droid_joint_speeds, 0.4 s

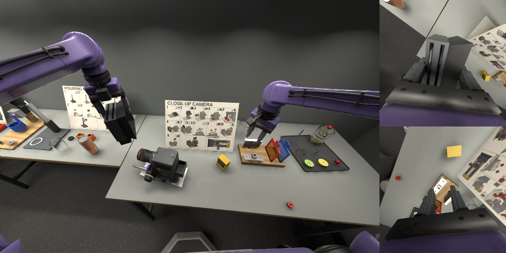R joints 154 43 22 107 -28 -83 104, 479 -301 1110, -1 -1 -100, 77 64 -1, 37. L joints 137 43 56 84 -19 -116 -90, 535 267 1223, 1 -1 -100, 32 -95 1, 77. Torso joints 817. Base. Camera 132 -3 1536, 70 -3 -71, -4 -100 0

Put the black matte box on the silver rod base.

[0.00, 0.00, 0.00, 0.00, 0.00, 0.00, 0.00, 0.60, 0.07, 0.10, -0.34, 0.08, -0.15, 0.31, 1.00, 0.29, 0.000, 0.000, 0.000, 0.000]
